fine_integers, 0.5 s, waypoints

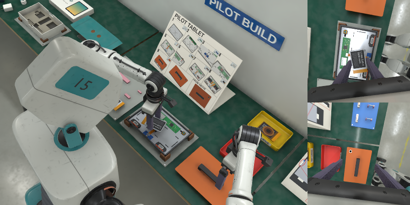R 502 -301 166, 0 0 -100, -99 -12 0, 128. L 447 88 77, 0 -1 -100, -91 -42 1, 57. Base. Camera -70 -549 1313, 37 47 -80, 80 -60 3
50172,-30060,16554,23444,-20855,25,12800,44670,8800,7729,26325,-16922,93,5692,0,0,0

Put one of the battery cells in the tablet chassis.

50177,-30078,16532,23460,-20828,37,12800,46228,2413,6379,23462,-20752,100,4717,-7,1,3
